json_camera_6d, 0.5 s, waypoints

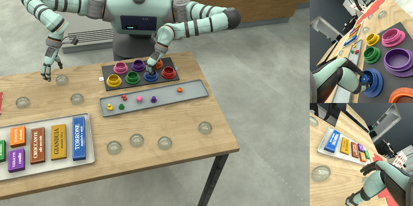R -429 -130 1267, -3 65 76, -44 67 -60, 71, tips 13 -3 105, 18 81 106, 4 81 105. L -16 -148 1421, -3 65 76, 58 -60 54, 9, tips 13 -24 104, 13 -54 105, 6 -37 57. Base. Camera 1822, 3 -65 -76
{"right": {"position": [-0.429, -0.130, 1.267], "rotation": [0.899, 0.349, -0.264, -0.436, 0.673, -0.597], "gripper": 0.071, "thumb": [0.013, -0.003, 0.105], "index": [0.018, 0.081, 0.106], "middle": [0.004, 0.081, 0.105]}, "left": {"position": [-0.016, -0.148, 1.421], "rotation": [-0.813, -0.459, 0.358, 0.581, -0.604, 0.545], "gripper": 0.009, "thumb": [0.013, -0.024, 0.104], "index": [0.013, -0.054, 0.105], "middle": [0.006, -0.037, 0.057]}, "base": [0.000, 0.000, 0.000]}

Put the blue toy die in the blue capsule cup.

{"right": {"position": [-0.429, -0.130, 1.267], "rotation": [0.899, 0.349, -0.263, -0.436, 0.673, -0.597], "gripper": 0.071, "thumb": [0.013, -0.003, 0.105], "index": [0.018, 0.081, 0.106], "middle": [0.004, 0.081, 0.105]}, "left": {"position": [-0.016, -0.148, 1.421], "rotation": [-0.813, -0.460, 0.357, 0.581, -0.604, 0.545], "gripper": 0.017, "thumb": [0.012, -0.018, 0.104], "index": [0.013, -0.060, 0.105], "middle": [0.006, -0.037, 0.057]}, "base": [0.000, 0.000, 0.000]}
